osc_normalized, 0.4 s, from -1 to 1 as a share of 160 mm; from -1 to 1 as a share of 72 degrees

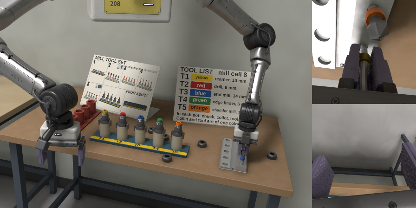R 481 -270 240, 1 0 -100, -25 -97 0, 94. L 257 454 59, 1 0 -100, 50 87 0, 15. Base. Camera 1295 -259 736, -89 27 -38, 27 96 6

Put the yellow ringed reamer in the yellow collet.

[0.000, 0.000, 0.000, 0.000, 0.000, 0.000, -1.00, -0.001, 0.000, 0.117, 0.000, 0.000, 0.000, 0.84, 0.000, 0.000, 0.000]
